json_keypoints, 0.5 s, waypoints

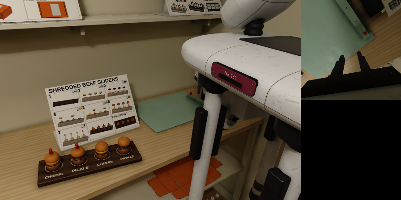R 678 -212 147, 0 1 -100, -26 -97 -1, 39. Base. Camera -354 518 673, 84 -32 -43, -35 -94 2
{"arm": {"points": [677.7, -213.6, 267.3, 685.4, -184.0, 147.6, 670.3, -240.7, 147.0]}, "base": [0.0, 0.0, 0.000]}

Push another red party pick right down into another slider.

{"arm": {"points": [699.2, -284.9, 229.1, 707.1, -258.1, 109.1, 692.8, -311.9, 109.1]}}
